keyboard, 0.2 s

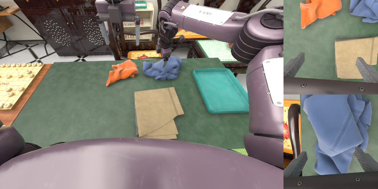R 131 409 542, 3 96 27, 22 26 -94, 102. L -77 205 381, 0 100 0, 100 0 -4, 110. Base. Head 2 58. Camera 1299, 0 85 53, 100 0 0

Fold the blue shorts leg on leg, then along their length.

R> a4 f6 w1 k1 e6 j2 x3
